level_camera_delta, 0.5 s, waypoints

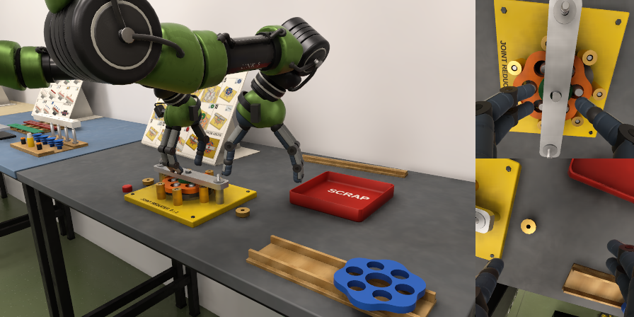R 36 240 717, 0 100 0, 96 0 -29, 123, tips 0 -71 146, 12 69 146, -12 69 147. L -126 264 862, 0 100 0, 67 0 74, 48, tips 0 33 145, 12 -32 147, -12 -32 147. Base. Camera 1202, -1 29 96, 100 4 0

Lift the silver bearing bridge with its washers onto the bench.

R500500500500500500499t500501500i500501500m500501500 L500520499500500499501t500501500i500499500m500500500 B500500500
